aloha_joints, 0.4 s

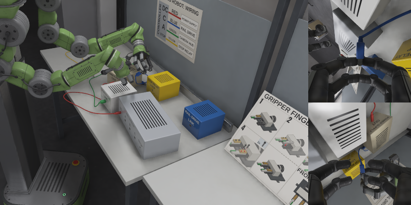R joints -14 -26 71 74 74 -110 -49, 482 59 996, 22 69 -69, -39 71 58, 30, tips 19 -23 131, 18 23 130, -18 23 130, -18 -23 131. L joints 15 -7 53 66 98 -119 -70, 567 112 986, 31 -79 -53, 48 61 -63, 3, tips 19 9 131, 18 -9 129, -18 -5 130, -18 6 129. Torso joints 713. Base. Camera 626 -1205 1726, 0 82 -57, 100 5 7
[0.267, -0.118, 0.920, 1.148, 1.713, -2.075, -1.230, 0.02, 0.019, 0.009, 0.131, 0.018, -0.009, 0.129, -0.018, -0.005, 0.130, -0.018, 0.006, 0.129, -0.237, -0.457, 1.242, 1.289, 1.284, -1.917, -0.859, 0.24, 0.019, -0.023, 0.131, 0.018, 0.023, 0.130, -0.018, 0.023, 0.130, -0.018, -0.023, 0.131, 0.713, 0.000, 0.000, 0.000]

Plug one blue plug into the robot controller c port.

[0.268, -0.119, 0.921, 1.148, 1.715, -2.076, -1.229, 0.00, 0.019, 0.001, 0.125, 0.017, 0.000, 0.125, -0.018, 0.005, 0.123, -0.018, -0.004, 0.124, -0.312, -0.390, 1.148, 1.250, 1.193, -1.773, -0.919, 0.24, 0.019, -0.023, 0.131, 0.018, 0.023, 0.130, -0.018, 0.023, 0.130, -0.018, -0.023, 0.130, 0.713, 0.000, 0.000, 0.000]
